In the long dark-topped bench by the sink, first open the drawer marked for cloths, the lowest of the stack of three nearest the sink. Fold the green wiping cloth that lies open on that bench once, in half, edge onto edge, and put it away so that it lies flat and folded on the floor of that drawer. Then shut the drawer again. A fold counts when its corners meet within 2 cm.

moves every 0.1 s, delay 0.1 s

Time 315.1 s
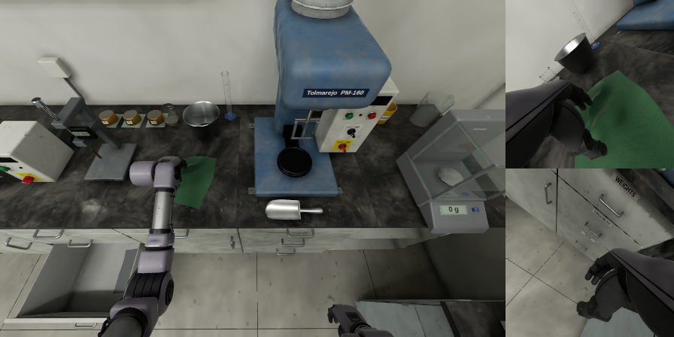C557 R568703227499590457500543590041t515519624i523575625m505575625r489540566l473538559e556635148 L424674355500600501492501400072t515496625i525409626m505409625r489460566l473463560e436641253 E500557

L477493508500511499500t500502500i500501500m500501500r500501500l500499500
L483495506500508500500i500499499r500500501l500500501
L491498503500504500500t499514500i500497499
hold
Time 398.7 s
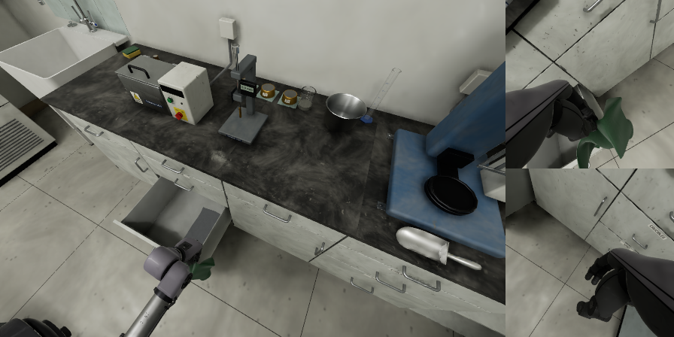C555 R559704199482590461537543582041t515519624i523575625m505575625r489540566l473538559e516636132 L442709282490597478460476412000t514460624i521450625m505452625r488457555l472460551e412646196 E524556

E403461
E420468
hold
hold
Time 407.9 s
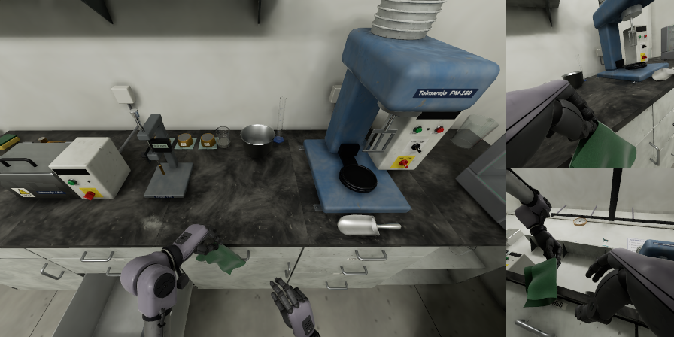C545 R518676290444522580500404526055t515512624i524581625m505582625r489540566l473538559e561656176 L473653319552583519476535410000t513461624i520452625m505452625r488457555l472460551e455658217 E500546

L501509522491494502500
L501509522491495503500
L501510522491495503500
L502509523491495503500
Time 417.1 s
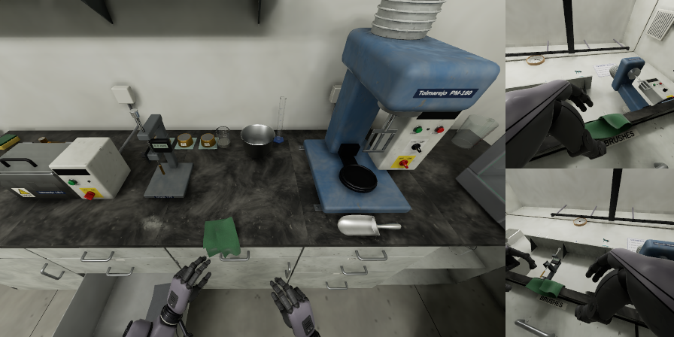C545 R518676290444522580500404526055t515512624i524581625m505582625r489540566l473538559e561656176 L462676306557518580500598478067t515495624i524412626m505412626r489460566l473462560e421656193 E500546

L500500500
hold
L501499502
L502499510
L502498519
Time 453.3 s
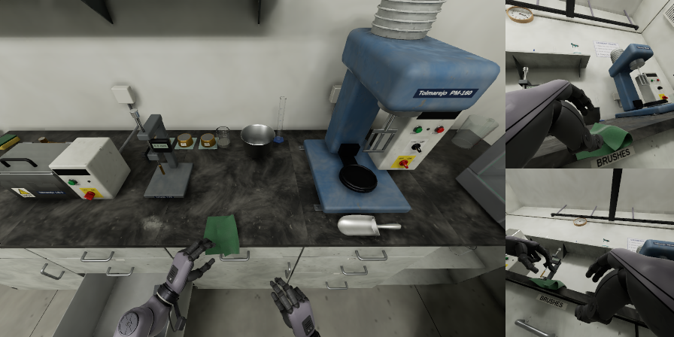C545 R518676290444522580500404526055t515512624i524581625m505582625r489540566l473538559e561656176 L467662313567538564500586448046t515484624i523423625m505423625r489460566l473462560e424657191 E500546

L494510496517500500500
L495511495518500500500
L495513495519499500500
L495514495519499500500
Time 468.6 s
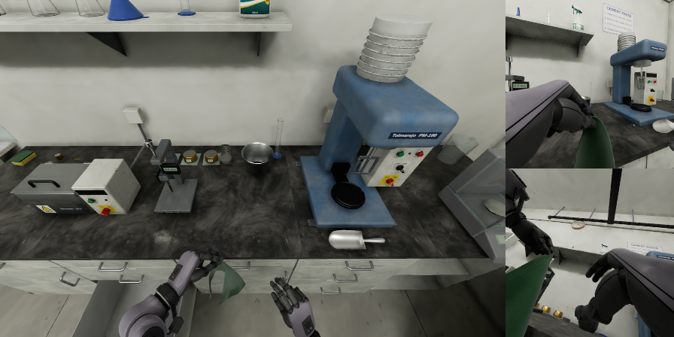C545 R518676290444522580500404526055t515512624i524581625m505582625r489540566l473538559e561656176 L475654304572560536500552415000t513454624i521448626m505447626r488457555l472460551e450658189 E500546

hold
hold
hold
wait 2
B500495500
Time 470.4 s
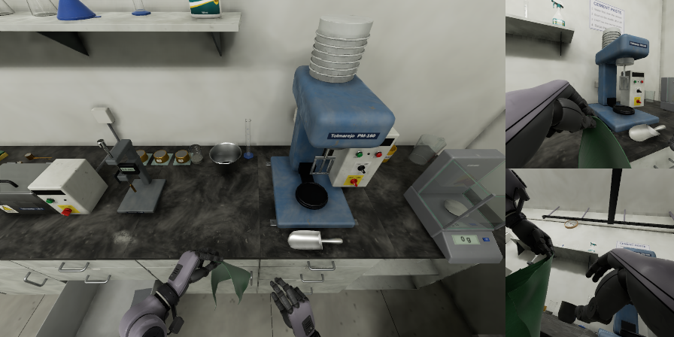C545 R518676290443522579499404526055t515512624i524581625m505582625r489540566l473538559e561656176 L475654304572559536500552415000t514454624i521448626m505447626r488457555l472460551e450658189 E500546

hold
hold
hold
hold
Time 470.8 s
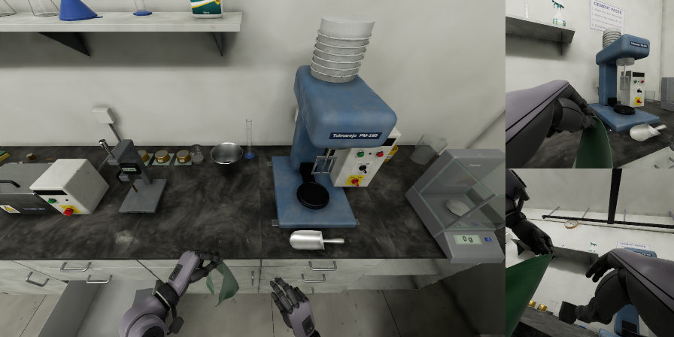C545 R518676290444522580500404526055t515512624i524581625m505582625r489540566l473538559e561656176 L475654304572560536500552415000t513454624i521448626m505447626r488457555l472460551e450659189 E500546

hold
hold
hold
hold
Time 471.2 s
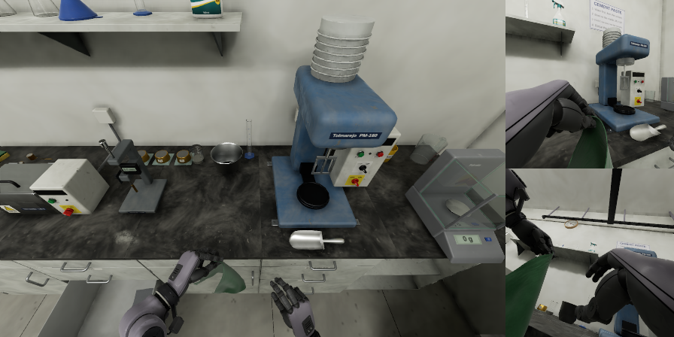C545 R518676290444522580500404526055t515512624i524581625m505582625r489540566l473538559e561656176 L475654304572560536500552415000t513454624i521448626m505447626r488457555l472460551e450658189 E500546

hold
L504487504502503502500
L508474509503506504500
L510465513504508506500
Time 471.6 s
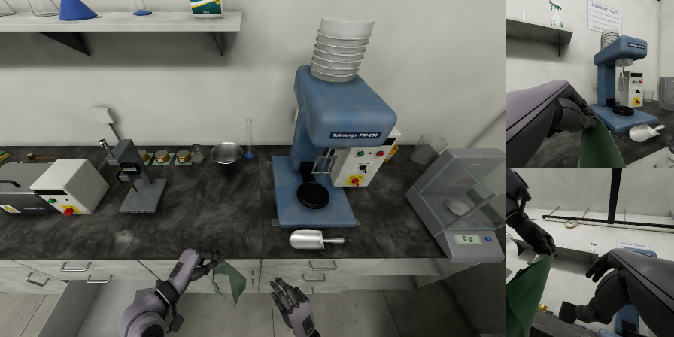C545 R518676290444522580500404526055t515512624i524581625m505582625r489540566l473538559e561656176 L475652305572560536498553415000t513454624i521448626m505447626r488457555l472460551e450659190 E500546

L511462514505509507500
L511462514505510507500
L512462515505510507500
L513468518505510507500
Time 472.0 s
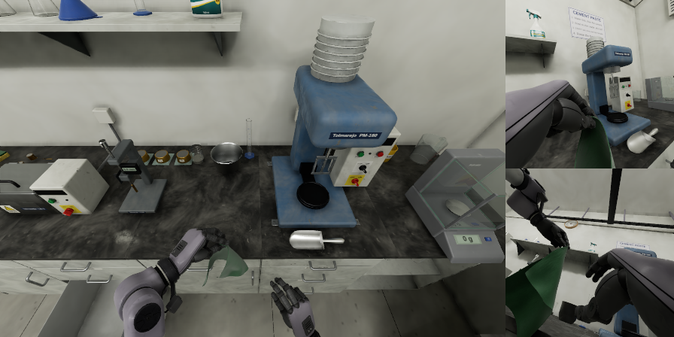C545 R518676290444522580500404526055t515512624i524581625m505582625r489540566l473538559e561656176 L480635311570565530480558421000t513454624i521448626m505446627r488457555l472460551e454659206 E500546

L514473521505510507500
L515480524504510507500
L514487526504509507500
L515493529504509507500
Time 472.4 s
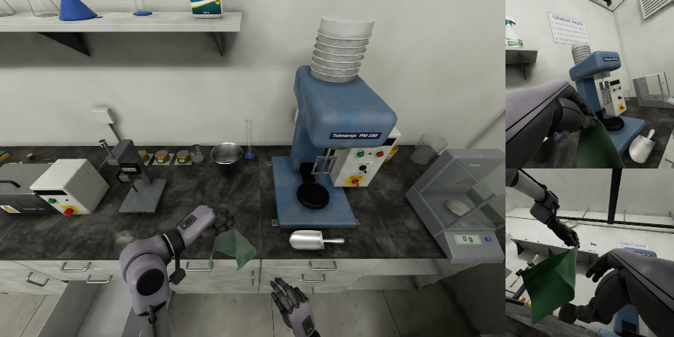C545 R518676290444522580500404526055t515512624i524581625m505582625r489540566l473538559e561656176 L486625320567570525463560429000t512453624i521449626m505446627r488457555l472460551e457655226 E500546

L515498529503509506500
L516500530502509506500
L515500529502508507500
L513500527503507507500
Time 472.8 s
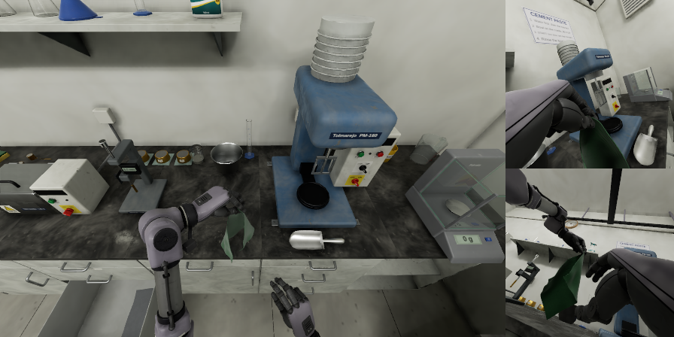C545 R518676290444522580500404526055t515512624i524581625m505582625r489540566l473538559e561656176 L492624332563575519449558437000t512453624i521450626m505446627r488457555l472460551e459649241 E500546

L511500523503506505500
L507500513
L503500505501501501500
hold
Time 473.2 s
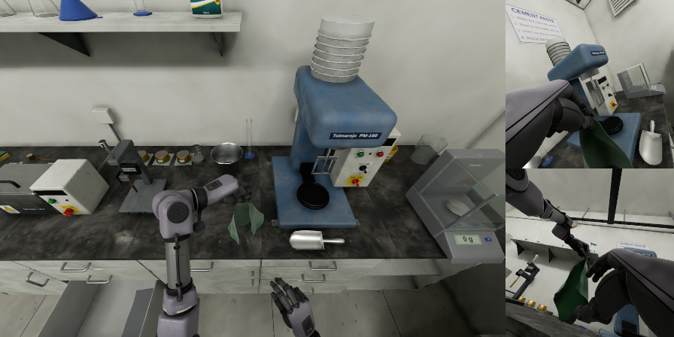C545 R518676290444522580500404526055t515512624i524581625m505582625r489540566l473538559e561656176 L496624339560579516441557442000t511453624i521450625m505445627r488457555l472460551e460643251 E500546

hold
hold
hold
hold
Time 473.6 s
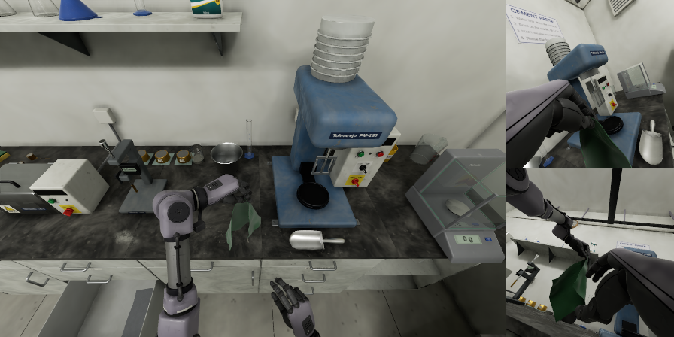C545 R518676290444522580500404526055t515512624i524581625m505582625r489540566l473538559e561656176 L496625339559579517441557443000t511453624i521450625m505445627r488457555l472460551e461642251 E500546

hold
hold
hold
hold
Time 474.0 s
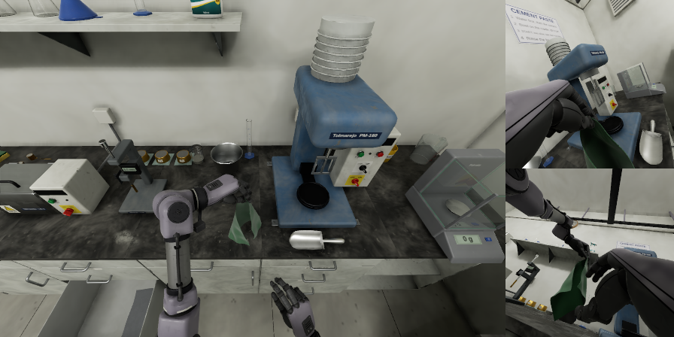C545 R518676290444522580500404526055t515512624i524581625m505582625r489540566l473538559e561656176 L496625339559579517441557443000t511453624i521450625m505445627r488457555l472460551e461642251 E500546

hold
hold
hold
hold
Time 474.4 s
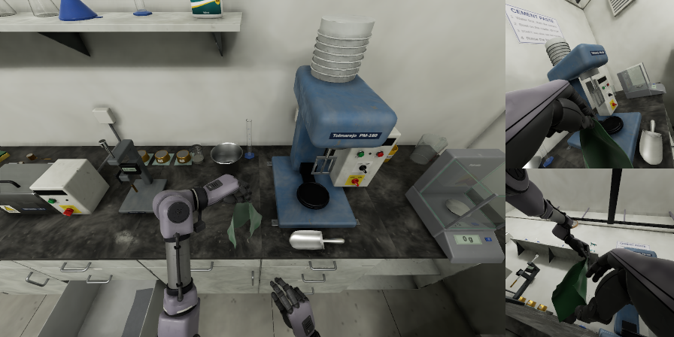C545 R518676290444522580500404526055t515512624i524581625m505582625r489540566l473538559e561656176 L496625339559579517441557443000t511453624i521450625m505445627r488457555l472460551e461642251 E500546

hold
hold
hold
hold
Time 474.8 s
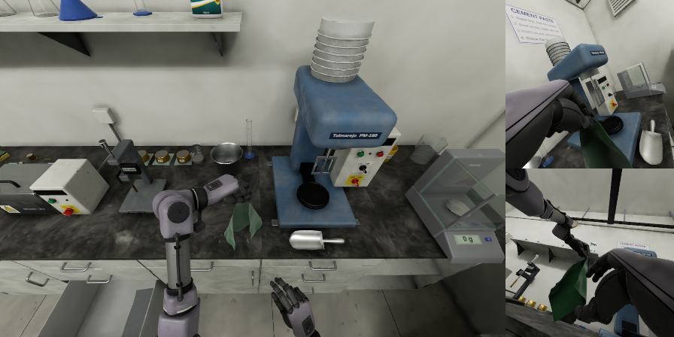C545 R518676290444522580500404526055t515512624i524581625m505582625r489540566l473538559e561656176 L496625339559579517441557443000t511453624i521450625m505445627r488457555l472460551e461642251 E500546

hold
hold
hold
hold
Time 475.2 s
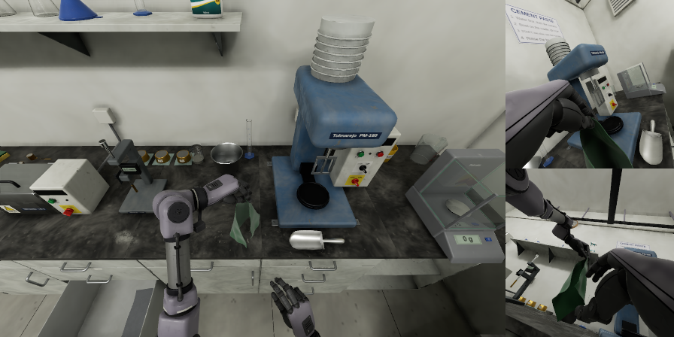C545 R518676290444522580500404526055t515512624i524581625m505582625r489540566l473538559e561656176 L496625339559579517441557443000t511453624i521450625m505445627r488457555l472460551e461642251 E500546

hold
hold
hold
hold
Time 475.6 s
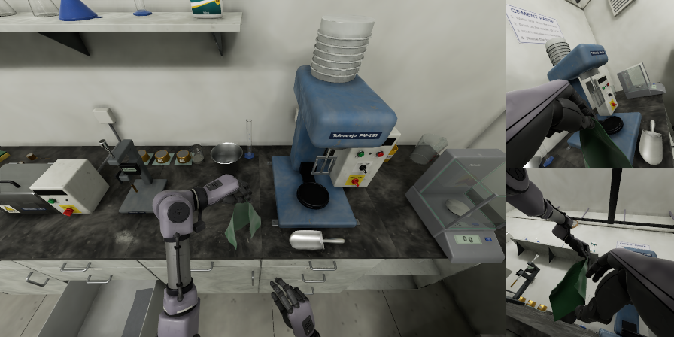C545 R518676290444522580500404526055t515512624i524581625m505582625r489540566l473538559e561656176 L496625339559579517441557443000t511453624i521450625m505445627r488457555l472460551e461642251 E500546

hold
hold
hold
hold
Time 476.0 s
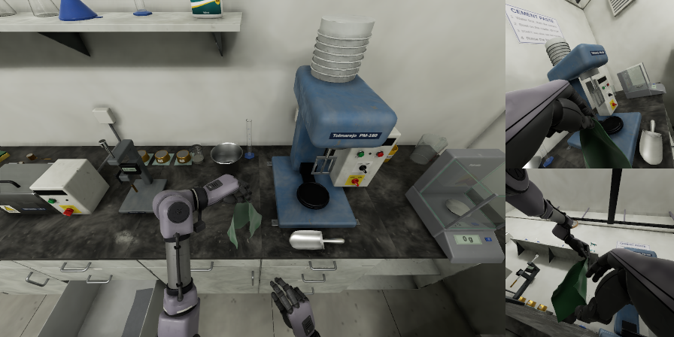C545 R518676290444522580500404526055t515512624i524581625m505582625r489540566l473538559e561656176 L496625339559579517441557443000t511453624i521450625m505445627r488457555l472460551e461642251 E500546

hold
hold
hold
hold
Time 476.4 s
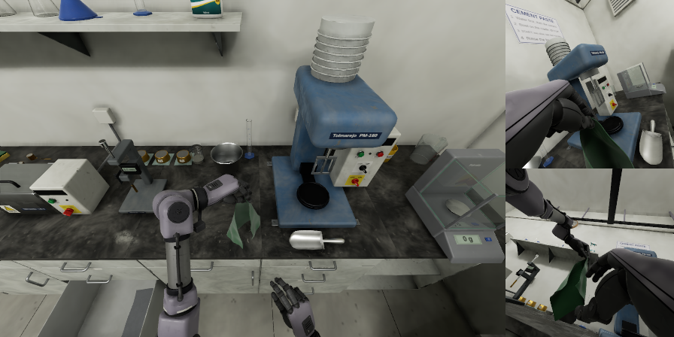C545 R518676290444522580500404526055t515512624i524581625m505582625r489540566l473538559e561656176 L496625339559579517441557443000t511453624i521450625m505445627r488457555l472460551e461642251 E500546

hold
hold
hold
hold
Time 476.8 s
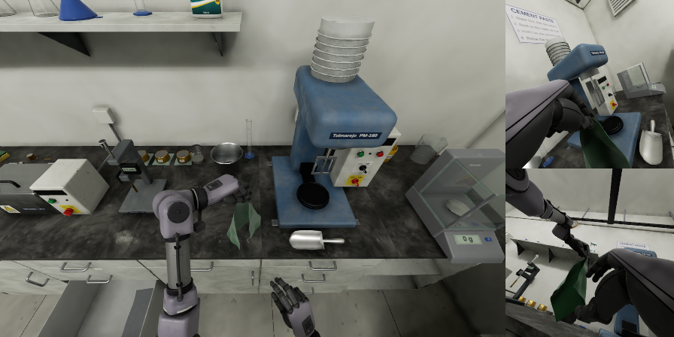C545 R518676290444522580500404526055t515512624i524581625m505582625r489540566l473538559e561656176 L496625339559579517441557443000t511453624i521450625m505445627r488457555l472460551e461642251 E500546

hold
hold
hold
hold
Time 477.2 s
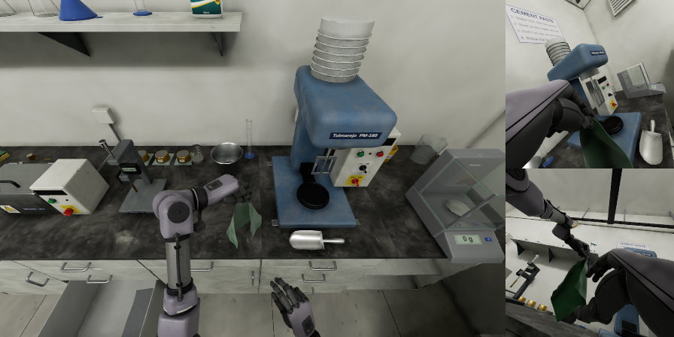C545 R518676290444522580500404526055t515512624i524581625m505582625r489540566l473538559e561656176 L496625339559579517441557443000t511453624i521450625m505445627r488457555l472460551e461642251 E500546

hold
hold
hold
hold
